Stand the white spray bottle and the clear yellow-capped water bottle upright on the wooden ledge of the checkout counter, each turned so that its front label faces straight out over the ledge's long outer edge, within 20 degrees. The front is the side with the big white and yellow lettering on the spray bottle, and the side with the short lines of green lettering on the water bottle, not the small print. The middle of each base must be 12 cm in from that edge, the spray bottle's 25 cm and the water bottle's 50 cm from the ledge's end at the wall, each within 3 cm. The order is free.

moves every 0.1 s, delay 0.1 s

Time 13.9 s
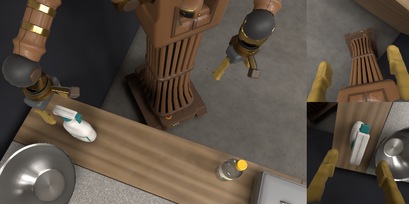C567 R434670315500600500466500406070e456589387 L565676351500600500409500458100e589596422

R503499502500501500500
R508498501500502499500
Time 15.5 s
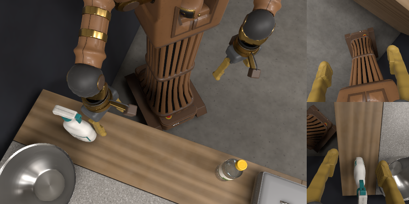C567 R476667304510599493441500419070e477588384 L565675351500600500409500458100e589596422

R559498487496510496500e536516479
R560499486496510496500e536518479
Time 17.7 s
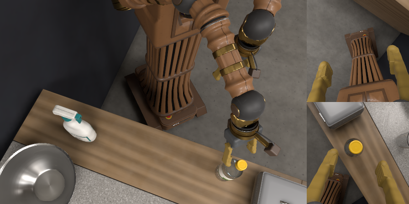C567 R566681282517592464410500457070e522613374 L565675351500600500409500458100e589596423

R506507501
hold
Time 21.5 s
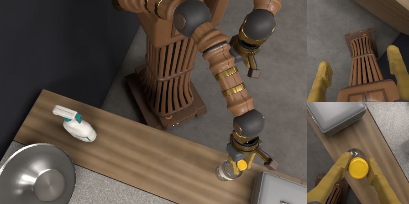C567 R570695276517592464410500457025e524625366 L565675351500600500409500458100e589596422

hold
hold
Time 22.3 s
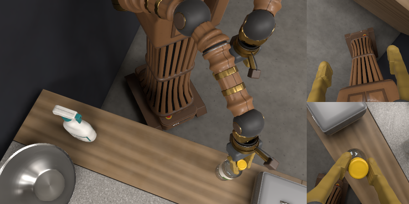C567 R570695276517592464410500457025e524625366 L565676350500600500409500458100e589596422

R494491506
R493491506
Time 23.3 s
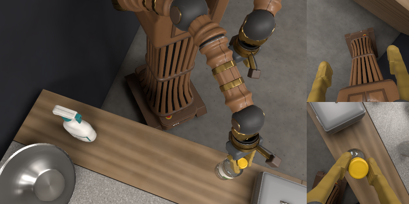C567 R568687276519591464412500452025e521620367 L565676350500600500409500458100e589596422

R484496509501488500500
R481497509501486500500
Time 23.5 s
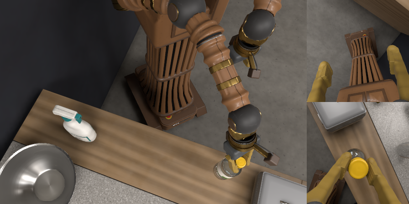C567 R566686277521591465415500448025e520618367 L565675351500600500409500458100e589596422

R478497509500484500500
R477497509500482500500
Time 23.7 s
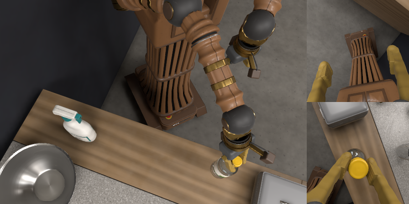C567 R563686278523592468419500441025e517616367 L565676350500600500409500458100e589596422

R475496509500480499500
R473495509500478499500
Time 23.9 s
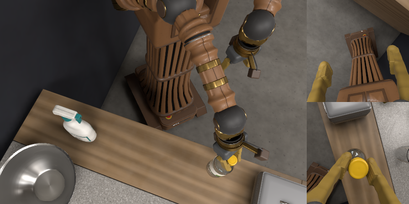C567 R560686279526592470425500433025e513613366 L565676351500600500409500458100e589596422

R472495509500477499500
R472496510500476500500
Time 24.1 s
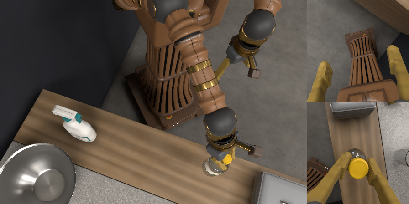C567 R556686280530591473434500425025e508611365 L565676350500600500409500458100e589596422

R473496511500476500500
R473497511500476500500
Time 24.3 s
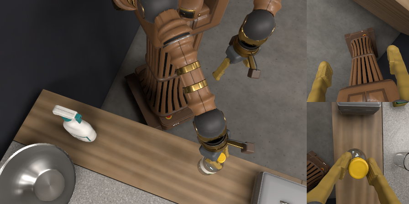C567 R552685281534592478445500417025e502609363 L565676350500600500409500458100e589596422

R473496511500475499500
R472496511500475499500e481520479
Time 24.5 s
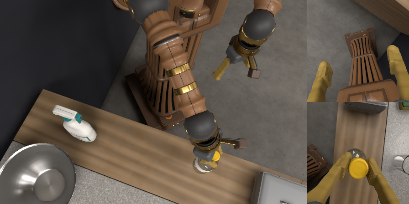C567 R548685282536592482456500410025e496609362 L565676350500600500409500458100e589596422

R471496511500475500500
R472497511500476500500
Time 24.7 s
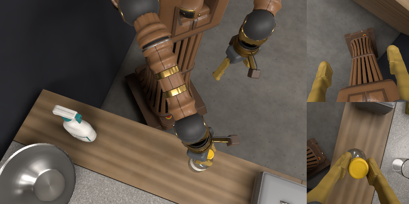C567 R543685284539591488469500405025e491609361 L565676350500600500409500458100e589596422

R473497510500477500500
R473498510500477500500
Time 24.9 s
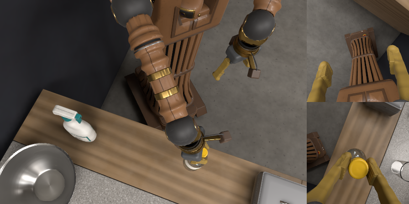C567 R539685285540592493482500402025e487609360 L565676351500600500409500458100e589596422

R472498509500478500500
R473498509500478500500
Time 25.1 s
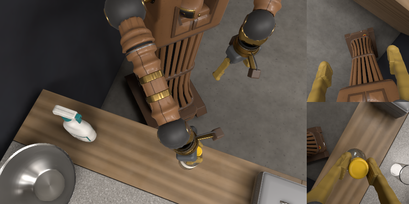C567 R535685286540592498495500400025e483610358 L565676350500600500409500458100e589596422

R473498510500479499500
R473498510500478499500
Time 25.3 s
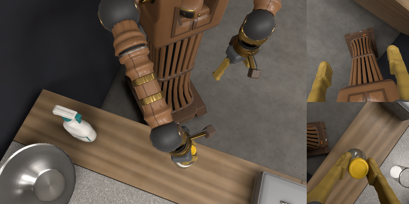C567 R531685287540592504507501400025e480611357 L565675350500600500409500458100e589596422

R472498511500477500500
R471497511499476500500
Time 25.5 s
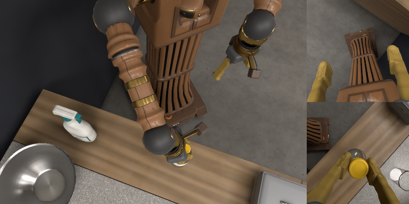C567 R527685288540591509519501402025e477612356 L565676350500600500409500458100e589596422

R470498510499476500500
R469500510500476500500
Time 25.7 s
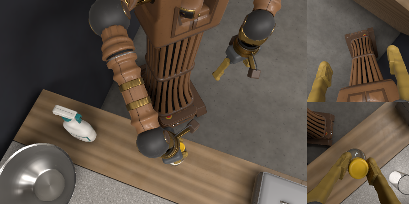C567 R523685290538591513532500405025e474613355 L565676350500600500409500458100e589596422

R470501509500476500500
R471501509500476500500
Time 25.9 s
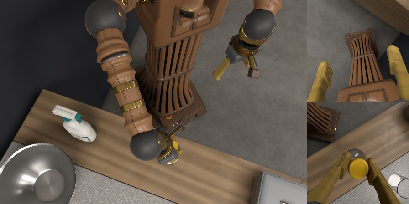C567 R518685291536591519545501411025e472614355 L565675351500600500409500458100e589596422

R472500509500476500500
R471500510500477500500
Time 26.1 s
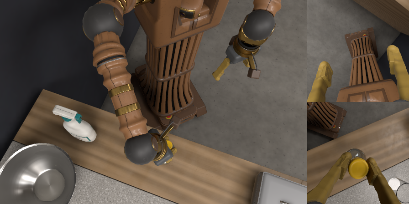C567 R514686292533591523556500417025e470616354 L565676350500600500409500458100e589596422

R471499510500477500500
R472498510500478500500
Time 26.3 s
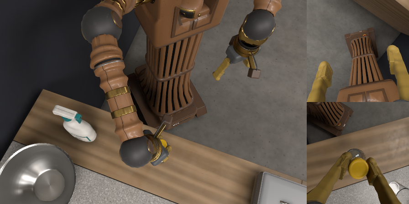C567 R509686293530591528567501425025e469618353 L565676351500600500409500458100e589596422

R474498510500479500500
R476499510500481500500
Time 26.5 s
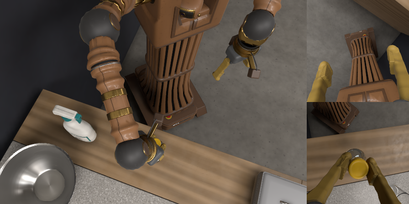C567 R505686294527591531575501434025e468619352 L565676350500600500409500458100e589596422

R477500509500483500500
R479500508500485500500
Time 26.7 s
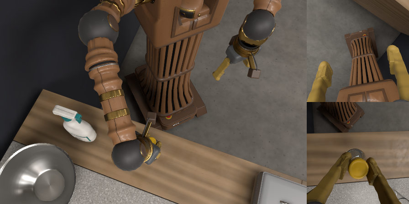C567 R501686295523591534582500443025e467620352 L565676350500600500409500458100e589596422

R481500507500487500500
R484500506500489500500
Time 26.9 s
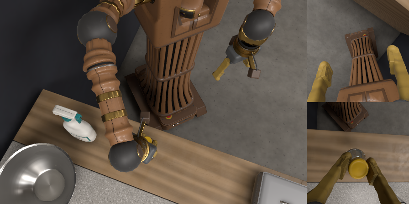C567 R498686295520591536586500450025e466620352 L565676350500600500409500458100e589596422

R487500506500491500500
R489500506499493500500
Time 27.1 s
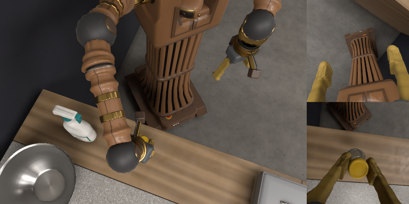C567 R496687295518591537589500455025e465621351 L565676350500600500409500458100e589596422

R491501506499495500500
R493502507499496500500
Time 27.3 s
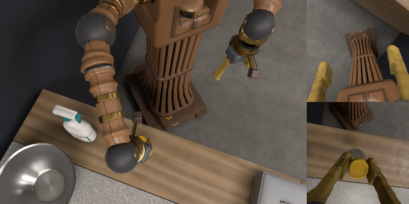C567 R494687296517591538591500459025e465621351 L565676350500600500409500458100e589596422

R495504506500497500500
R496505505
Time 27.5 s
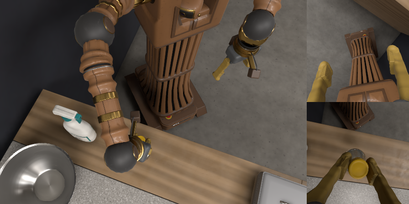C567 R494688296516591538592500461025e464621351 L565676351500600500409500458100e589596422

R496505504500498501500
R496504505
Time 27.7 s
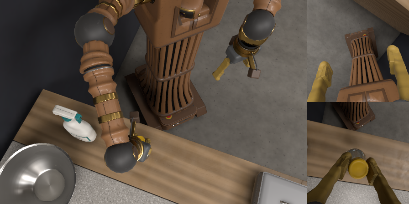C567 R493689296516591538593500462025e464622351 L565676350500600500409500458100e589596422

R496503505
R497502505
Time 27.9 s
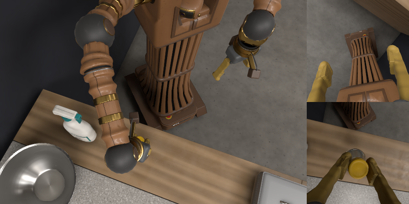C567 R493690296515591538593500463025e464622351 L565676350500600500409500458100e589596422

hold
R498499504500500500500
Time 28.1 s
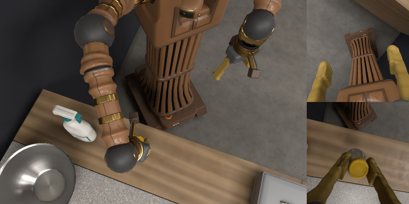C567 R493691296515591538593500463025e464622351 L565676351500600500409500458100e589596422

hold
hold
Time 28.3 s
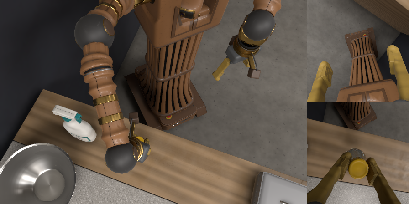C567 R493691296515591538593500463025e464622351 L565676350500600500409500458100e589596422

hold
hold
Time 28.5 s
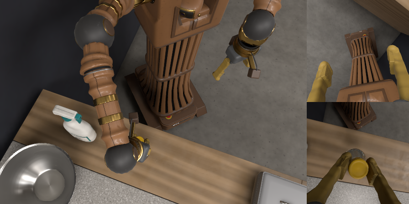C567 R493691296515591538593500464025e464622351 L565676350500600500409500458100e589596422

hold
R499497504
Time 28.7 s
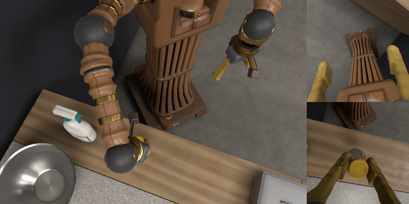C567 R493691296515591539593500464025e464622351 L565676350500600500409500458100e589596422

hold
hold
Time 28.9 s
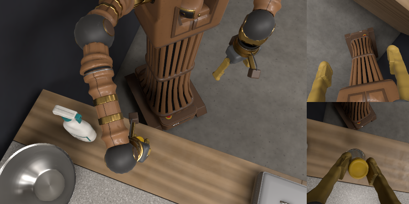C567 R493691296515591539593500464025e464622351 L565676350500600500409500458100e589596422

hold
hold
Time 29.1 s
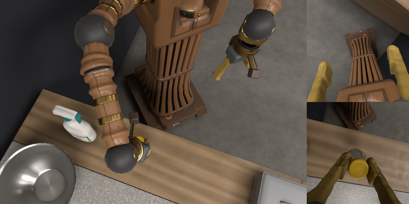C567 R493691296515591539593500464025e464622351 L565676350500600500409500458100e589596422

R498499504
R498500504
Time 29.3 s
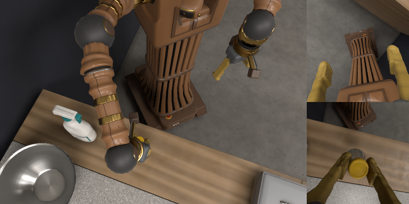C567 R493691296515591539593500464025e464622351 L565676350500600500409500458100e589596422

R498502504
R498504504
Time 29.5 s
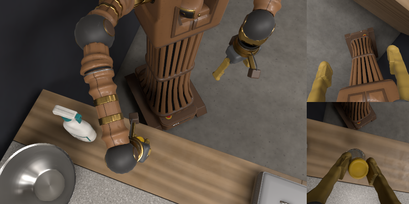C567 R493691296515591538593500464025e464622351 L565676350500600500409500458100e589596422

R498505504
R499505504499500500500
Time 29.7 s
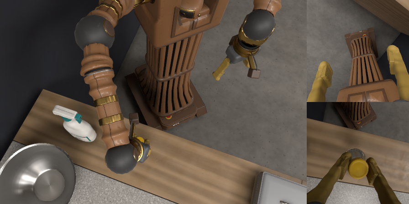C567 R493692296515591539593500464025e464623351 L565676350500600500409500458100e589596422

R499504504
R499504504
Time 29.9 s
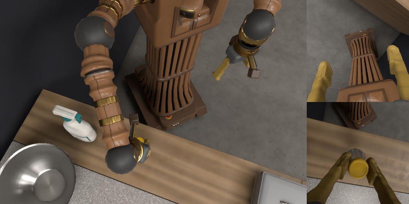C567 R493694296515591538593500464025e464623350 L565676350500600500409500458100e589596422

R499503504
hold
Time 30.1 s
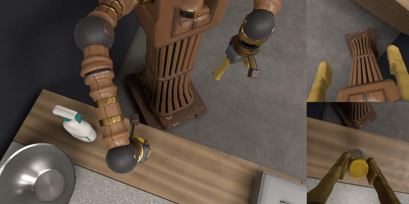C567 R493694296515591538593500464025e464623350 L565676350500600500409500458100e589596422

hold
hold
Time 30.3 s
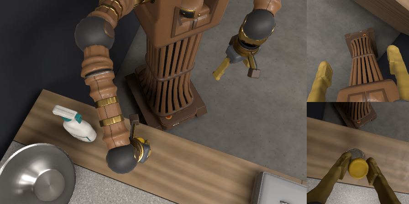C567 R493695296515591538593500464025e464624350 L565675351500600500409500458100e589596422

R498500503500500500506
hold
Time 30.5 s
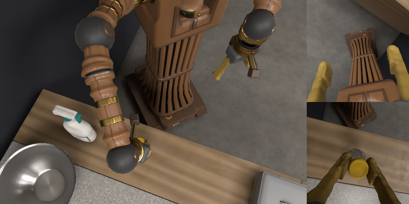C567 R493695296515591538593500464025e464624350 L565675351500600500409500458100e589596422

R498501504500500500514
R499501504499500501513
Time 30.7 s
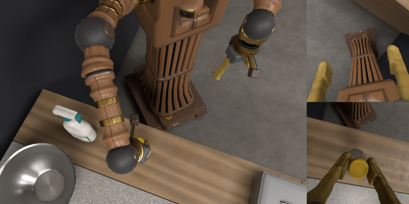C567 R493695296515591538593500464029e464624350 L565675351500600500409500458100e589596422

hold
hold
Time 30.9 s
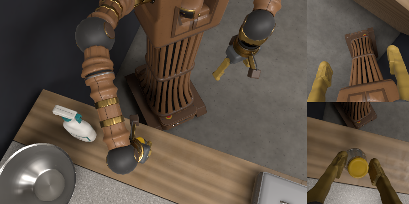C567 R493695296515591538593500464038e464624350 L565676350500600500409500458100e589596422

R498499504500501500532
hold
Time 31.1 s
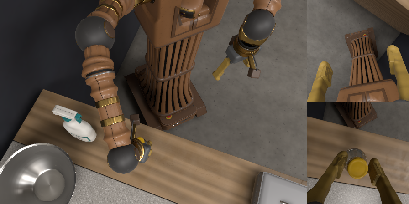C567 R493695296514592538593500464038e464624350 L565675351500600500409500458100e589596422

hold
hold
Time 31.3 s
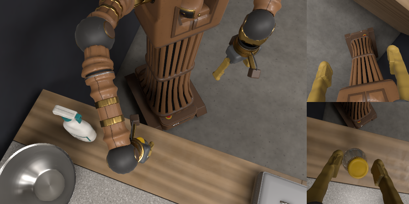C567 R493695296515591538593500463063e464624350 L565676351500600500409500458100e589596422

hold
hold
hold
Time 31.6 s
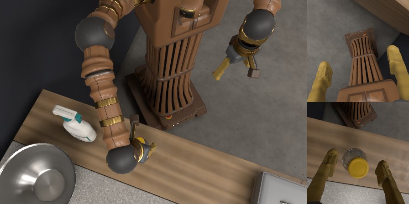C567 R493695296515591538593500463070e464624350 L565675351500600500409500458100e589596422

hold
R498496503
R498491502499500501504
R498483500
